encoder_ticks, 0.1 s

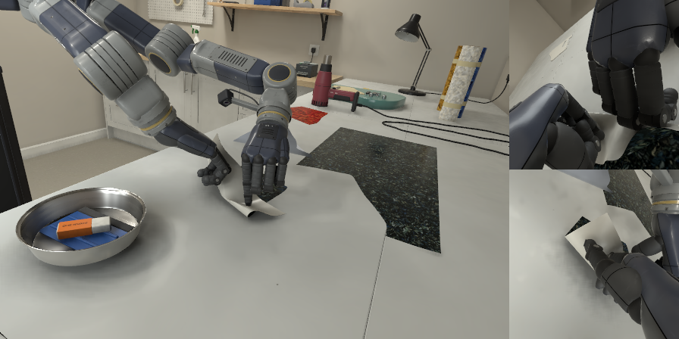R joints -48 88 107 64 -57 -67 -87, 588 33 16, 0 0 -100, 54 84 0, 0, tips 65 96 79, 22 69 99, 5 72 105, -13 67 100, -30 60 86. L joints 3 75 -42 8 92 -70 -85, 696 60 13, 6 -22 -97, -28 93 -23, 0, tips 21 -44 80, 17 -46 124, 6 -43 75, -10 -40 66, -22 -39 60. Torso joints 593. Camera 897 -363 282, -39 83 -41, 88 46 9
1504,3053,3269,2779,1396,1284,1062,0,65,96,79,22,69,99,5,72,105,-13,67,100,-30,60,86,2083,2905,1565,2135,3094,1256,1085,0,21,-44,80,17,-46,124,6,-43,75,-10,-40,66,-22,-39,60,593

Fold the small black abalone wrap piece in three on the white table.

1515,3038,3269,2740,1397,1301,1082,0,65,96,80,22,70,99,5,72,105,-13,67,100,-31,60,86,2060,2925,1574,2070,3102,1260,1049,0,22,-43,81,16,-50,125,6,-43,75,-10,-40,66,-22,-39,60,593
